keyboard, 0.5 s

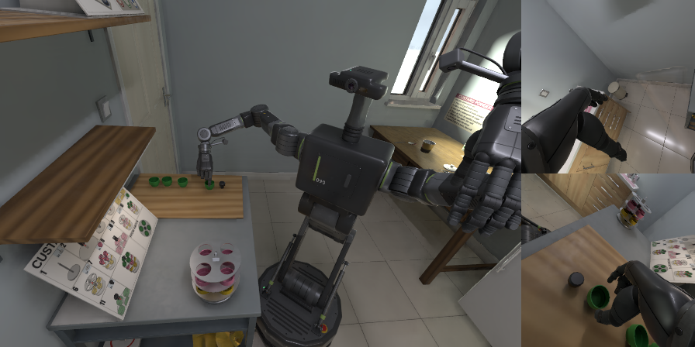R -198 719 977, -1 100 0, 20 0 -98, 40, tips 15 9 124, 15 84 125, 6 43 74, -10 40 66, -21 39 59. L 317 203 275, 0 100 -1, 56 0 83, 96, tips 15 12 123, 21 -106 124, 4 -106 125, -13 -107 122, -28 -104 102. Base. Camera 783, 5 56 83, 100 -9 0

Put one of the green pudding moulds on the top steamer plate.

R> f18 x12 thumb 0 6 0 index 0 -9 0
